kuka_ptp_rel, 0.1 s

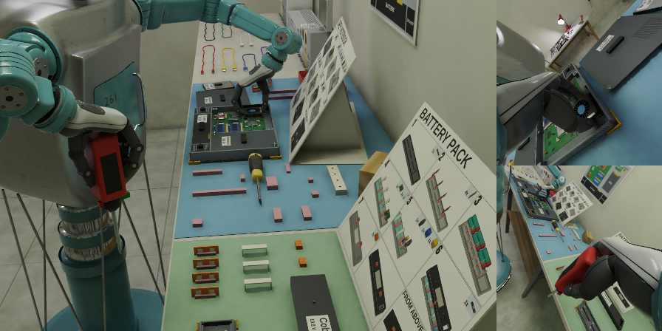R joints 3 63 48 118 111 -102 -24, 335 -395 239, -2 15 -99, 62 78 10, 35, tips 14 13 124, 21 63 126, 3 64 125. L joints 82 72 -89 98 108 -100 -138, 350 401 32, 2 -3 -100, 95 30 1, 45, tips 14 -17 124, 21 -76 125, 4 -77 125. Torso joints 248. Base. Camera 748 -1079 624, -24 86 -45, 97 25 -5

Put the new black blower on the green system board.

R: GRIP(20.4)
L: PTP_REL {A1 -0.06, A2 0.02, A3 0.00, A4 -0.27, A5 -0.08, A6 -0.04, A7 -0.30}
L: GRIP(30.0)
